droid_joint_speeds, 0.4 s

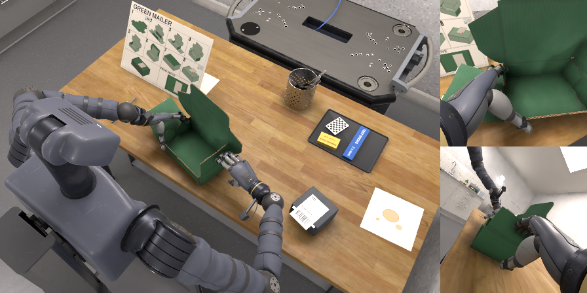R joints 22 40 -44 82 142 -52 -105, 481 -90 836, 16 74 -65, 13 64 76, 86, tips 15 -4 124, 21 97 126, 4 97 126, -13 97 121, -28 96 106. L joints 45 58 -78 105 43 -26 73, 504 165 807, -5 -56 -83, -100 2 5, 96, tips 20 22 119, 22 -130 108, 2 -132 108, -12 -130 104, -31 -125 84. Torso joints 708. Base. Camera -102 -491 2063, 45 32 -83, 59 -81 0

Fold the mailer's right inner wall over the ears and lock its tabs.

[0.11, -0.13, -0.15, -0.01, -0.05, 0.19, 0.05, 0.26, 0.000, 0.015, 0.000, 0.001, -0.011, 0.000, 0.000, -0.015, 0.000, 0.000, -0.021, 0.000, 0.001, -0.024, 0.006, 0.00, 0.00, 0.00, 0.00, 0.00, 0.00, 0.00, 0.00, 0.000, 0.000, 0.000, 0.000, 0.000, 0.000, 0.000, 0.000, 0.000, 0.000, 0.000, 0.000, 0.000, 0.000, 0.000, 0.000, 0.000, 0.000, 0.000]
